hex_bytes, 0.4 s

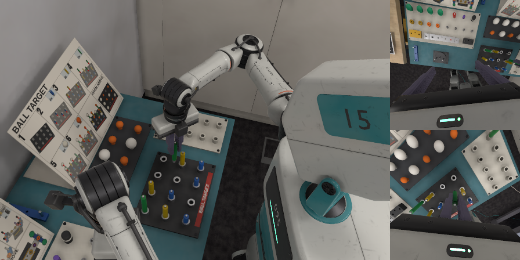R -9 954 646, -1 100 1, 86 0 51, 15. L -105 733 251, 0 100 0, -4 0 100, 128. Camera 1949, 5 80 60, 100 -6 0

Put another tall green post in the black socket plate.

610765913800800800FFF800800800800800800000
